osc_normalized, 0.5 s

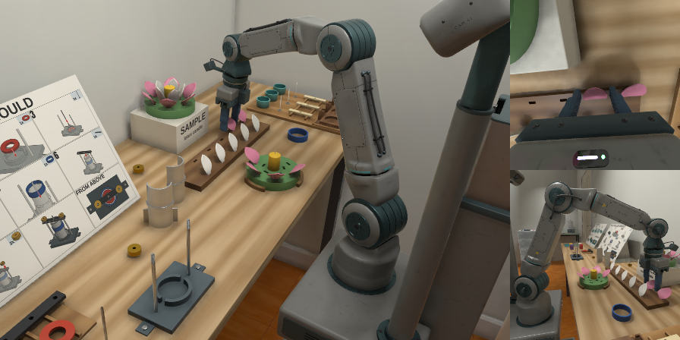R 551 -149 36, 9 1 -100, 8 -100 0, 53. Camera -120 901 649, 41 -75 -52, -86 -51 6

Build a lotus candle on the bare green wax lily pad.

[-0.001, 0.001, -0.002, 0.000, 0.000, 0.000, 0.27]
